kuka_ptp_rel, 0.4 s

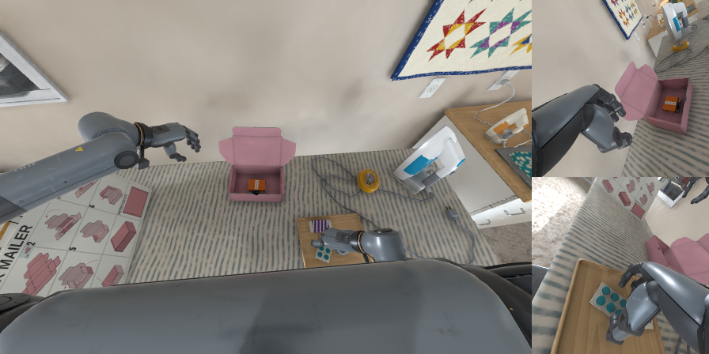R joints -9 80 -66 116 -14 -2 37, 240 -234 935, 2 -2 -100, 44 90 0, 34, tips 17 12 112, 27 81 113, 6 44 75, -13 40 67. L joints 19 82 -37 127 70 -34 4, 513 206 1178, 10 -11 -99, -69 71 -14, 32, tips 17 -22 124, 26 -71 124, 6 -71 125, -15 -71 121. Torso joints 923. Base. Head -5 59. Camera 118 -5 1662, 51 -4 -86, -8 -100 0

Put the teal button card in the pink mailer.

R: PTP_REL {A1 1.39, A2 -2.22, A3 -1.34, A4 -2.32, A5 0.21, A6 0.03, A7 -0.51}
R: GRIP(33.8)
L: GRIP(31.6)
